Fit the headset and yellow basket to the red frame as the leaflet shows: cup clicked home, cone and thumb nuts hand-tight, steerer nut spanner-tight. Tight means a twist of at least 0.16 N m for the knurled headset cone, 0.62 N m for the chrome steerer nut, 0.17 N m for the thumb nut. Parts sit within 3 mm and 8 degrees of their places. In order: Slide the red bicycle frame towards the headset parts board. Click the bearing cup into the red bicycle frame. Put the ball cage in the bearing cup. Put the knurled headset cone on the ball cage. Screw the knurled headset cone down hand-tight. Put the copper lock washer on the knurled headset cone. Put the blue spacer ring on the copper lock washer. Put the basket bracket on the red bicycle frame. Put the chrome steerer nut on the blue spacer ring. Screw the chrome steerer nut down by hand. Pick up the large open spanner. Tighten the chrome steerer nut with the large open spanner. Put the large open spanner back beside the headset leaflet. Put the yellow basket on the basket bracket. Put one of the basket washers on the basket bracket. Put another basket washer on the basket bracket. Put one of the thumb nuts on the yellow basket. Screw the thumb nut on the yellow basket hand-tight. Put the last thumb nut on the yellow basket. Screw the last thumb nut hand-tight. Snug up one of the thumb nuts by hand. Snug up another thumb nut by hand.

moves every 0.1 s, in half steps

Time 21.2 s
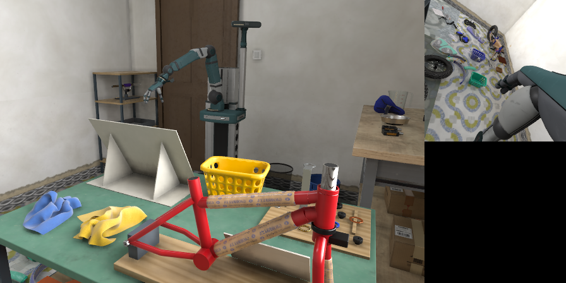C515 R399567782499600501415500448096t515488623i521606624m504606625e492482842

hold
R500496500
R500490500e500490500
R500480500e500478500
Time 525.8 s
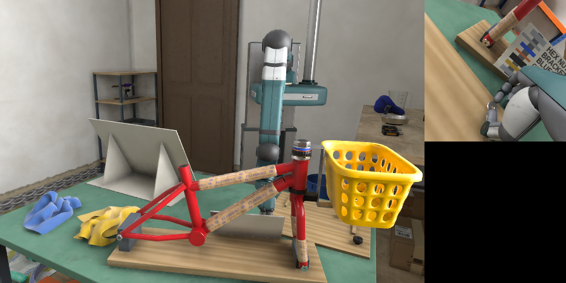C515 R540620461500600499475499403007t517530607i518561608m506543574e550484518

Ri500498500
Rt500500499i500498499
Rt501502498i501497498m500500497
hold
Rt501504499i501496499m500500497
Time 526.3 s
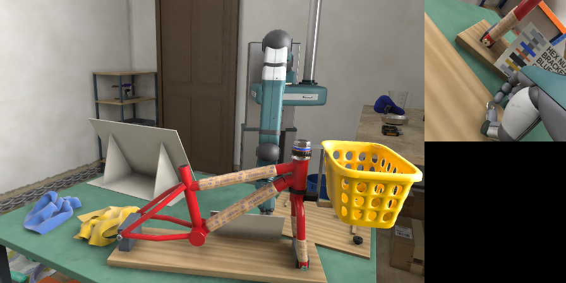C515 R540620461500600500475499403006t518531606i518561607m506543571e550484518

R500498500t500503499m500500497
R500484500m500500497
R500462500t500503498m500500497
R500434500
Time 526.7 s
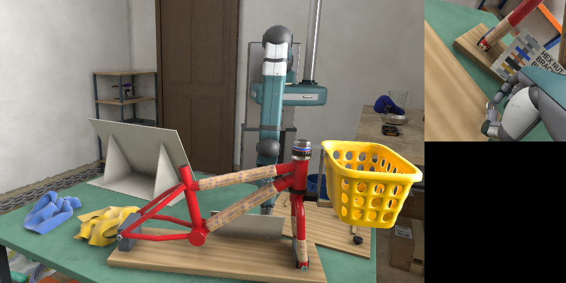C515 R540617461500600500475500403006t518531607i518561608m506543568e551481518

R500412500m500500497
R500400500
R500396500
R500392500m500501499
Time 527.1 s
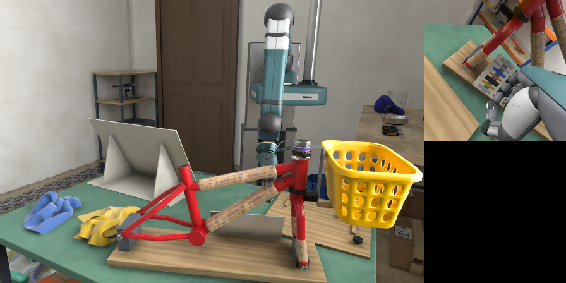C515 R540594461500600499475499403006t518531607i518561609m506543565e552463523

R500390500
R500392500
R500394498
R502392498
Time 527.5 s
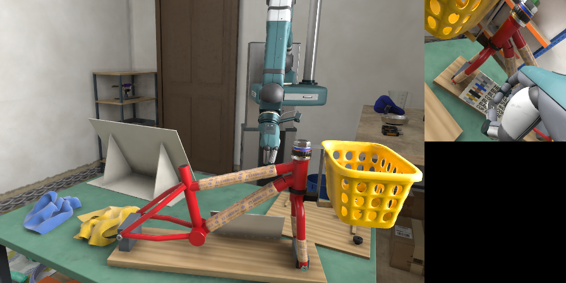C515 R540571461500600499475499403006t518531607i518561609m506544565e554446533

R503392495
R508394488502498500500
R516398478502496500500
R527406464504492499500
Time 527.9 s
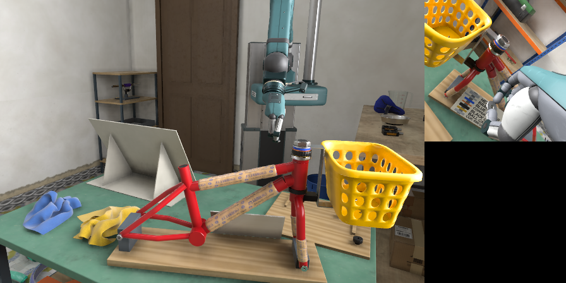C515 R542549458500600500477500403006t518531607i518561609m506544565e558433544

R536416449504490499500
R546432435504490499500
R555450423504488499500
R560470418504488499500i501495497
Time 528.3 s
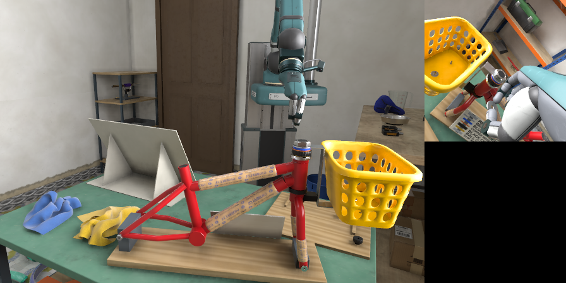C515 R552536444500600503485503401006t518531607i518561609m506544565e562432544

R563482413504488499500
R565492413504488499500
R567498412504488499500
R567500412504488499500
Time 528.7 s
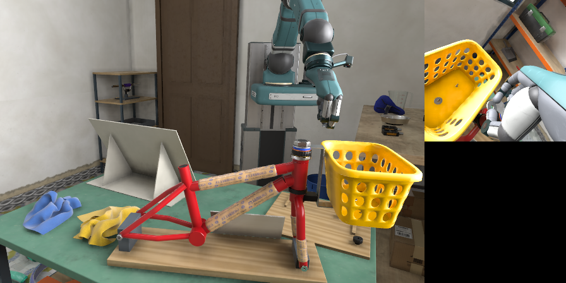C515 R565535426500600507494507400006t518531607i519561608m506544565e567443533

R565504413504488499500
R563516413502490500500
R557534421502492500500
R545562440500494500500
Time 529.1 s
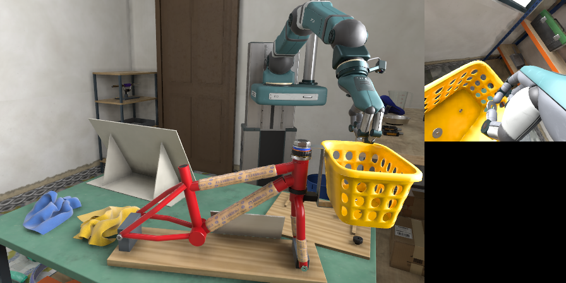C515 R576538410500599511500511401006t518531607i519561608m506544565e572465520

R527586464500496500500
R513598483
R505596493
R502580498
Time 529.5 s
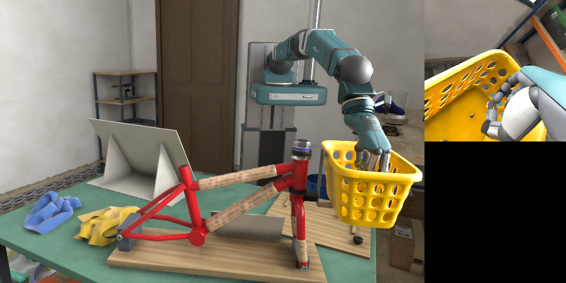C515 R580559406500599511502511401006t518531607i519561608m506544565e573484515

R500556498
R498528500
R498508500
hold
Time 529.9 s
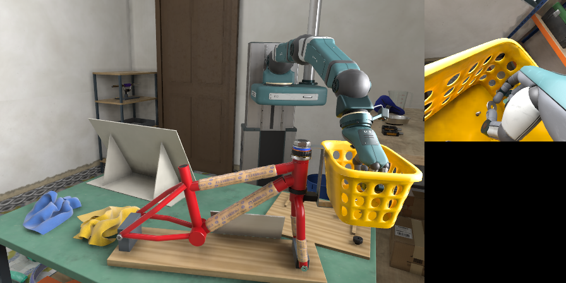C515 R580565406500599511502511401006t518531607i519561608m506544565e573488514

R500500500
R500504500
R498522500
R496540499
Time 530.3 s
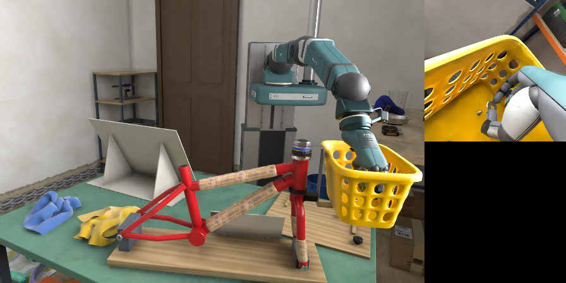C515 R579568406500599511502511401006t518531607i519561608m506544565e573489514

R496548499
R498542498
R500526500
hold
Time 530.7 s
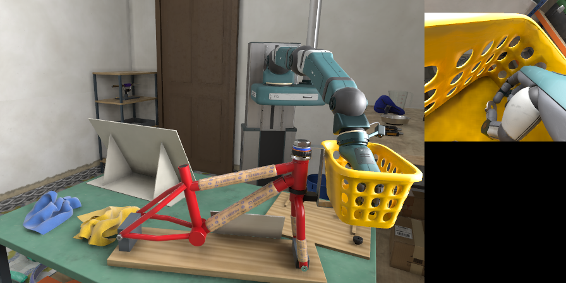C515 R579575405500599511502511401006t518531607i519561608m506544565e573497514

hold
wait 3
R500504500
R500508500
R500512500t500502499i500494497
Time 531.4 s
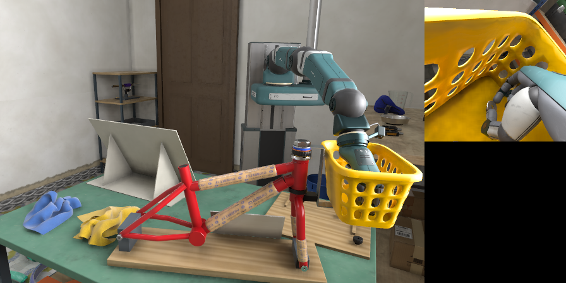C515 R579576405500599511502511401006t518531607i519561608m506544565e573498514

R500512500
R500514500
R500512500
hold
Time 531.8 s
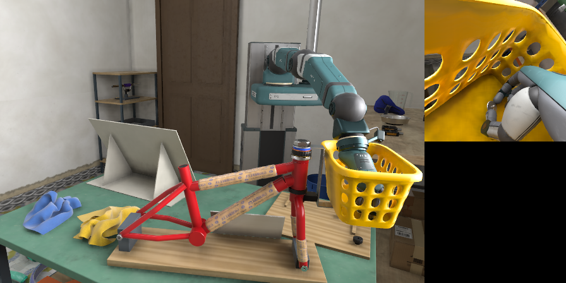C515 R579578405500599511502511401007t518531607i518560608m506544565e573500514

R500504500
hold
hold
Rt500502498i501497499
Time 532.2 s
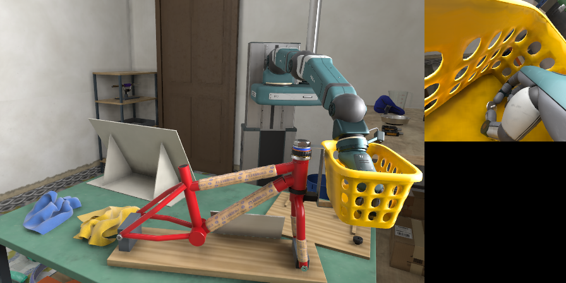C515 R579578405500599510502510401007t518530608i518560607m506544565e573501514

Rt500501500i500499500
Rt500499500i500501500
Rt500496501i500503500
Rt499494501i499506500
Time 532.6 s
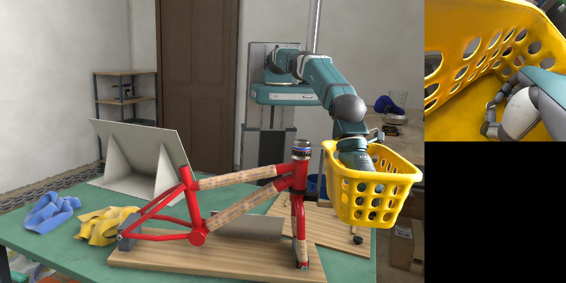C515 R579578405500599510502510401009t518528608i518560606m506544565e573501514

Rt499496499i498509501m500499504
Rt499498500i498510502m500500506
Rt500500498i499509502m500499507
R498500500m500500505
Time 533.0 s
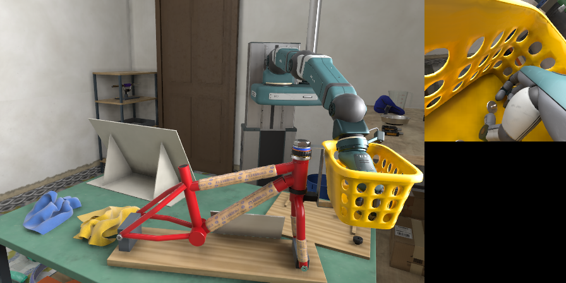C515 R579578405500599510502510401015t517525607i517568607m506543571e573500514

R498480500i499506502m500500504
R498456500
R501424504
R502404512500500500500i500501500
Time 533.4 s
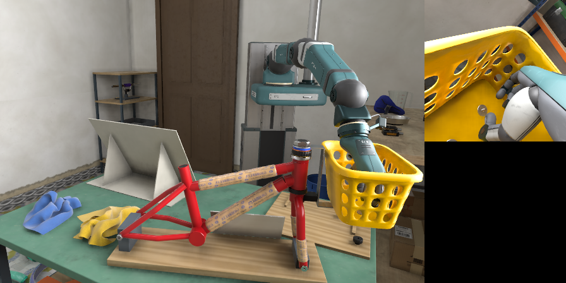C515 R579567406500599510502510401018t517525607i516573609m506544574e573491514

R510396529498498500500i501497499
R516404546i501495499
R521418563498496500500t500501500
R525432579498496500500
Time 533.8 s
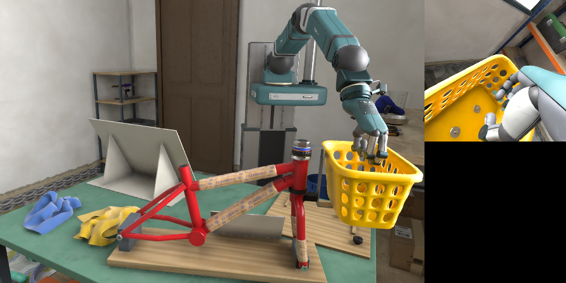C515 R583549416499600508504508400016t517525607i517568608m506544574e574464521

R529448590498494500500
R535462597498494500500
R536472601498494500500
R536476601498494498500
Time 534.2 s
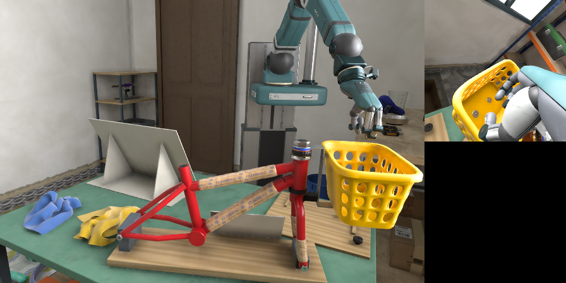C515 R589541436499600505509505400015t517526606i517568608m506544574e577442535

R536476601498492500500
R536480601498492500500
R537488600498492500500
R537502600498490498500
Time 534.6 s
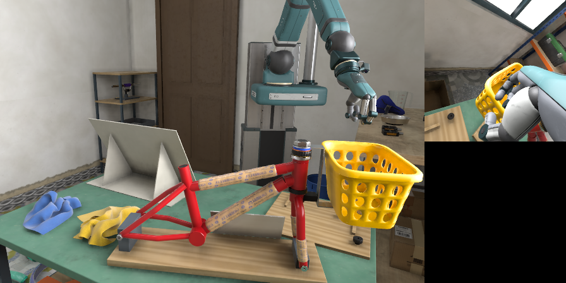C515 R596537457500600501515501401015t517526606i517568608m506544574e578428549

R535524597498490500500
R533546587500490500500
R527572568500492500500
R520590549500494498500
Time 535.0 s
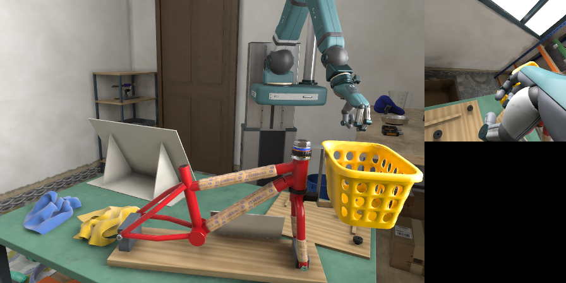C515 R601546473500600500521500402015t517526606i517568608m506544574e581425554

R512602530
R507606515
R503608505
R502606502
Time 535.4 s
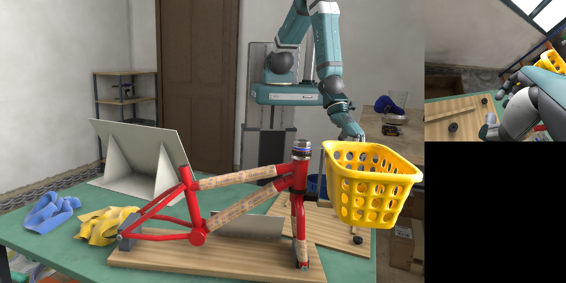C515 R603571477500600500522500402015t517526606i517568608m506544574e585436541

R500606502
R500606500
R500606500
R500600500
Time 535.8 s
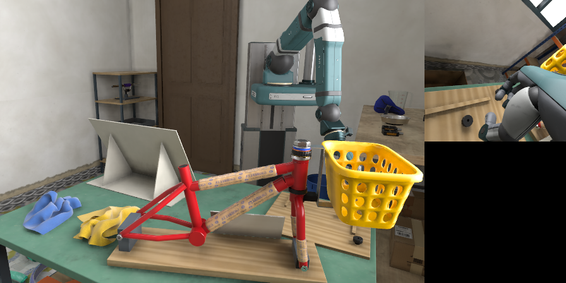C515 R603593477500600500522500402015t517526606i517568608m506544574e588453528

R498578500
R498554500
R498528502
hold
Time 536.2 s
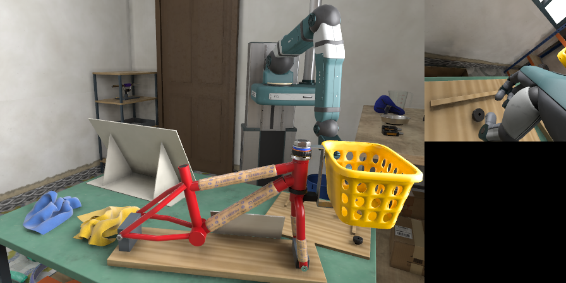C515 R603603477500600500522500402015t517526606i517568608m506544574e589464522

R500500500
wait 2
Rt500498503i499504506
Rt500488514i497515515
Rt500474517i498529516
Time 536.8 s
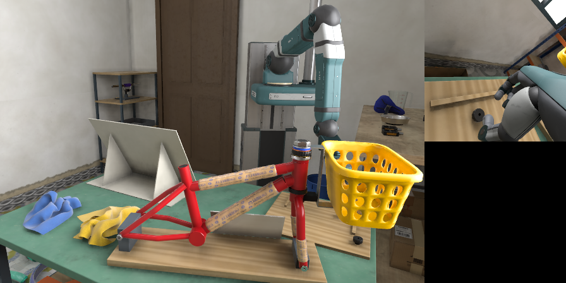C515 R603603477500600500522500402026t518520615i515578619m506544574e589464522

Rt499468513i499532509
Rt499473504
Rt499485500
Rt498493499
hold
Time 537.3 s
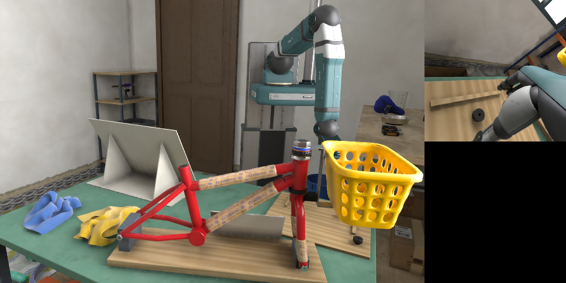C515 R603603477500600500522500402071t516488623i515605624m506544574e589464522

R500502500t499509501i500495502
R500514498t500516501i500489501
R499526494t500515501i500489501
R499538494t500512500i500488500
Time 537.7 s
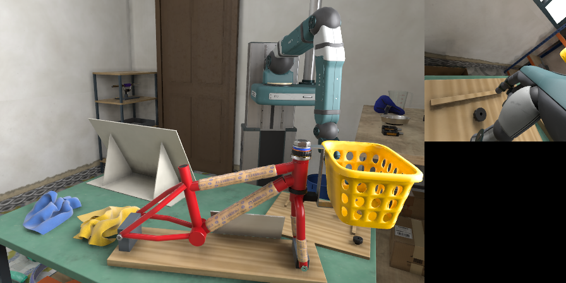C515 R603606477500600500522500402053t516502624i515595625m506544574e589467521

R499542494t500513500i500488500
R500538498t500514500i500487500
R500528498t500513500i500488500
R500516500t500504500i500489500
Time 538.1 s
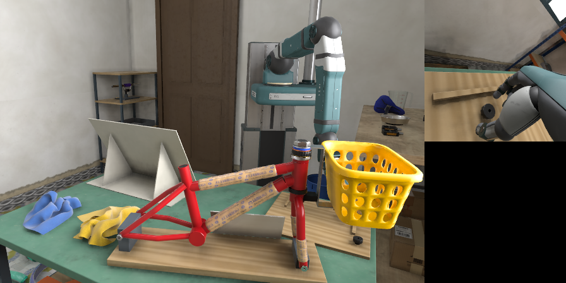C515 R603614476500600500522500402031t515516624i515581625m506544574e590474519

Rt500502500i500495500
Rt500501500i500496500
Rt500502500i500495500
R500500500500500500500t500504500
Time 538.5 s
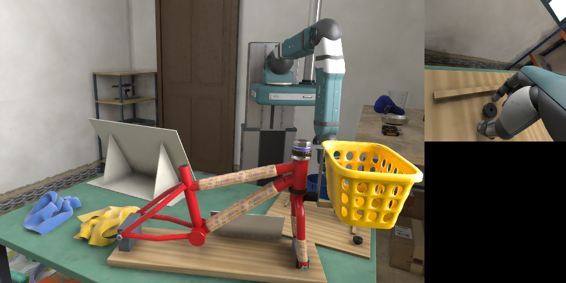C515 R603614476500600500522500402025t515519624i515574625m506544574e590475519

Rt500504500i500495500
Rt500505500i500495500
Rt500505500i500495500
Rt500505500i500495500
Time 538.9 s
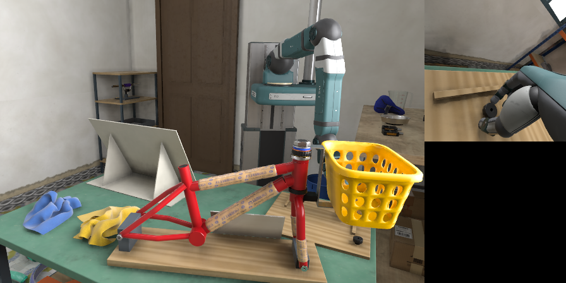C515 R603614476500600500522500402017t515523625i515568626m506544574e590475519

Rt500505500i500495500
Rt500505500i500495500
Rt500505500i500495500
Rt500502499i500497499
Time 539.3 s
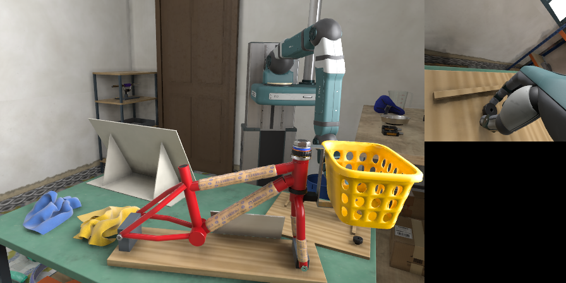C515 R603614476500600500522500402011t515528625i515564626m506544574e590475519

Rt500506498i501493498m500500499
Rt501511497i502489496m500500497
Rt501512497i502489497
Rt501513497i502489497m500500497
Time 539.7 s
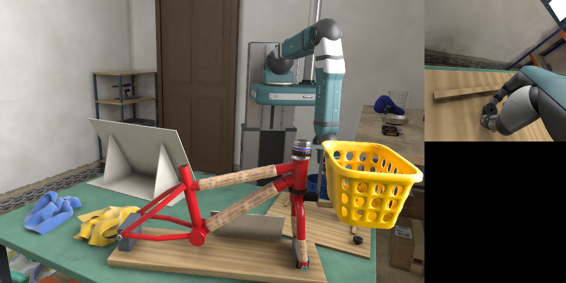C515 R603614476500600500522500402010t515528624i516562625m506544572e590475519

Ri501489497m500500497
Rt501512497m500500497
Rm500500497
R498496500
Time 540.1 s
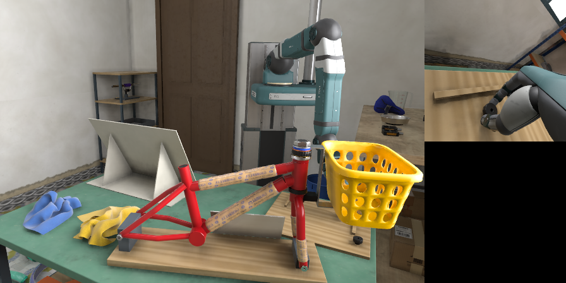C515 R603614476500600500522500402009t515529624i515562625m506544569e590475519

R498480500m500500497
R500460500
R500434498
R500414500m500500497
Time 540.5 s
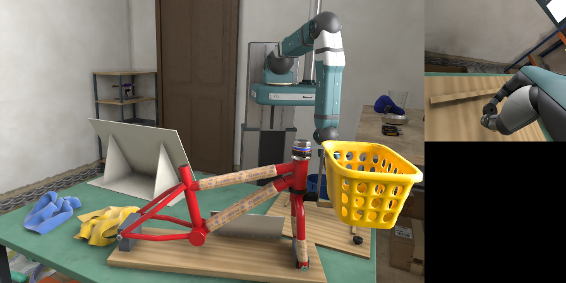C515 R603607476500600500522500402009t515529624i515562625m506544566e589468521

R500400500
R500394500
R500394500m500501499
R500394500
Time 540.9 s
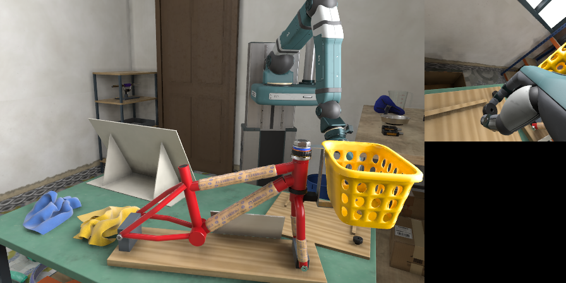C515 R603585476500600499522499402009t515529624i515562625m507544563e587449530

R500392498
R499392494
R495394485500502500500
R490398473500504500500
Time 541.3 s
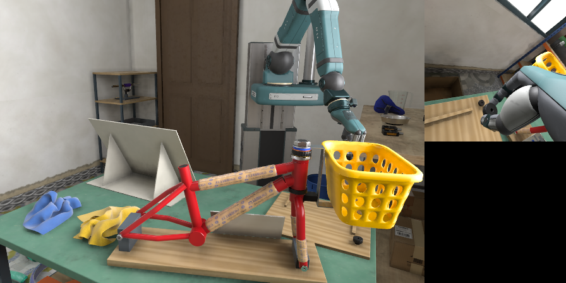C515 R603563474500600499521499402010t515529624i515562625m507545563e584433544

R483404457502506500500
R478414443502506500500
R473426428500508500500
R469438419500508500500
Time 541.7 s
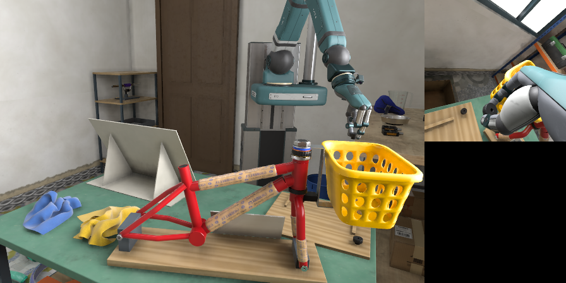C515 R599544463500600500517500401010t515529624i515562625m507545563e580427550

R465450411500508500500
R464460405500508500500
R461468402500508500500
R461474402498508500500
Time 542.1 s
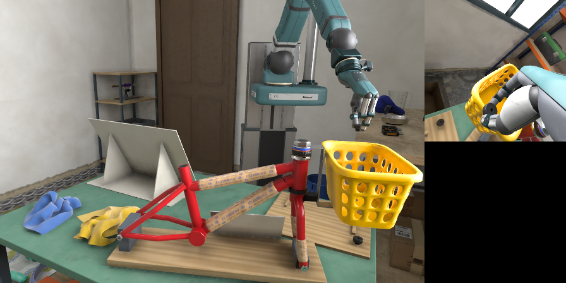C515 R591535444500600501510501401010t515529624i515562625m507545563e577432544

R461484404498508500500
R462502408498508500500
R470542427498506500500
R480578453498504500500
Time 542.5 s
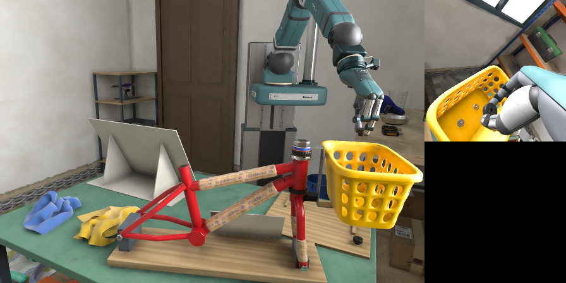C515 R584536426500600501505501400010t515529624i515562625m507545563e575444533

R489596478
R496598493
R500580500
R500558502
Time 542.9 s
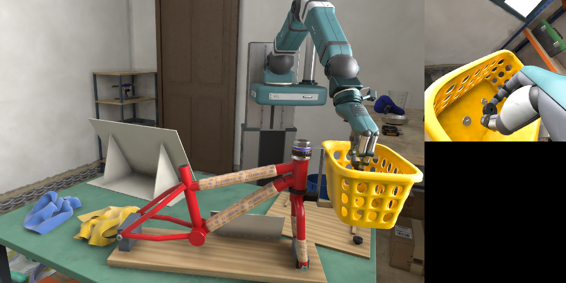C515 R583555422500600500505500400010t515529624i515562625m507545563e575455525

R500528502
R500510502
hold
hold
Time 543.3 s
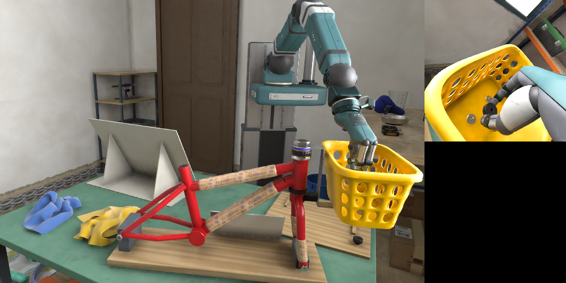C515 R583559423500600500505500400010t515529624i515562625m507545563e575457524

R500520500t503511497
R502542498
R502550498
R502544500
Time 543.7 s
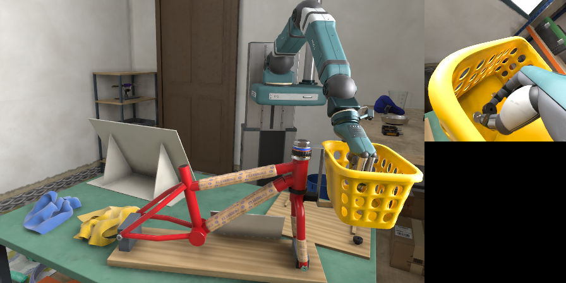C515 R583567422500600500505500400010t517529624i515562625m507545563e575461522

R500526502
hold
Rt500511497
hold
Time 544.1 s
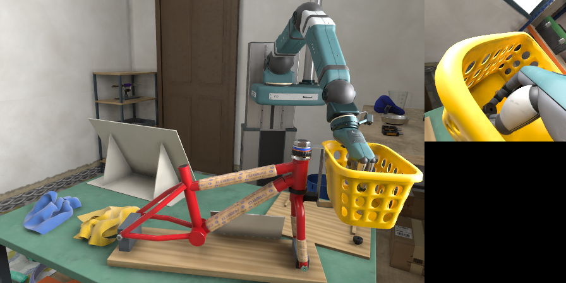C515 R583569422500600500505500400009t516529624i515562625m507545563e575463521

hold
hold
R498502500
R498506500
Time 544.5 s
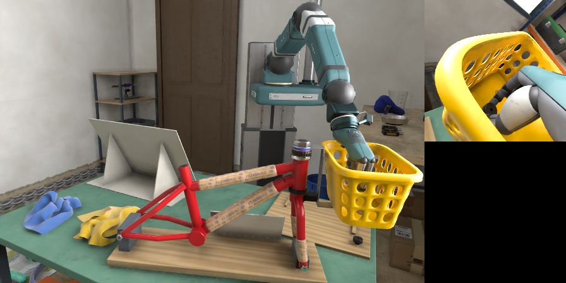C515 R583569422500600500505500400009t516529624i515562625m507545563e575463521

R500508500
R500508500
R500508500
R500508500
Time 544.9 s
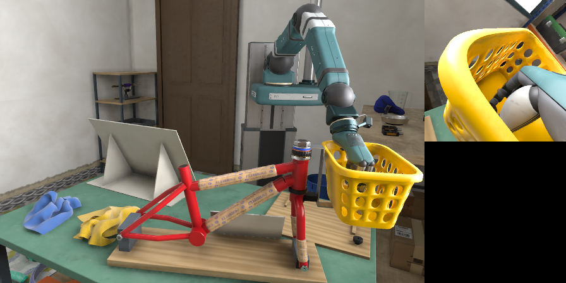C515 R583571423500600500505500400009t516529624i515562625m507545563e575464521

R500508500
hold
R500502500
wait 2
Rt500506498i501494498m500500501
Rt500496500i500504500m500500502
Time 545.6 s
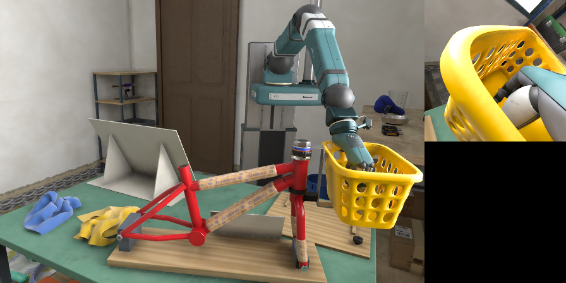C515 R583572423500600500505500400010t516528624i515562625m507545563e575465520

Rt498495500i501505500m500500503
Rt493497500i506503500m500500503
Rt488501500i511499500
Rt486506500i514494500m500500502
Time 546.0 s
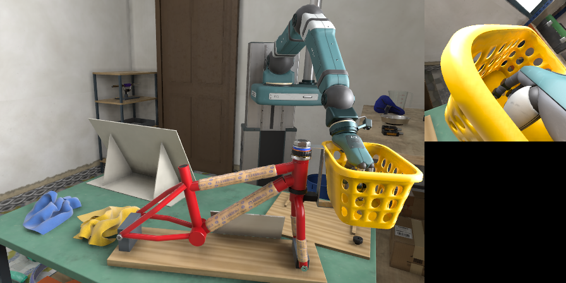C515 R583572423500600500505500400014t507526624i523565625m507545567e575465520

Rt491508500i510493500
Rt498510500i502491499m500500502
Rt506512499i495488497
Rt510513498i493487496
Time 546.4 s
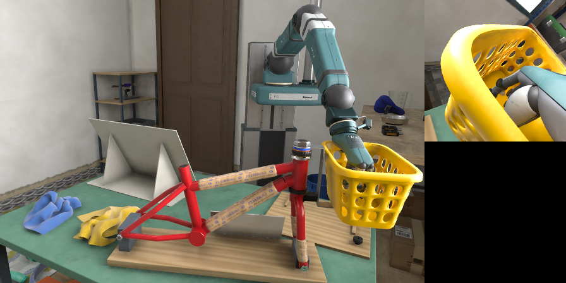C515 R583572423500600500505500400002t502534624i528556625m507545569e575465520

Rt511508499i494491497
Rt511508499m500500501
Rt511508499
Rt512509498i495491496
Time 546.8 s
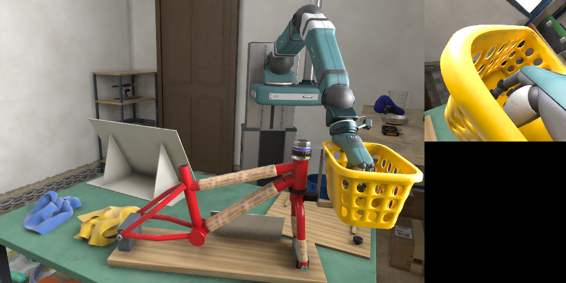C515 R583572422500600500505500400004t504532625i526557625m507545569e575465520

Rt512510497i494491496
Rt513511497i494491496
Rt512512496i494490496
Rt511513496
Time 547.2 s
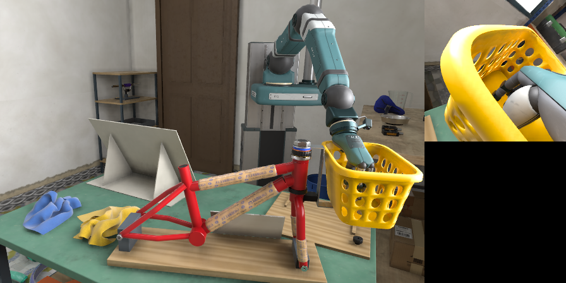C515 R583572422500600500505500400009t511529625i518561626m507545569e575465520

Rt510514496
Rt504500500i498501500
Rt503497500i499504500
Rt501496499i499505499
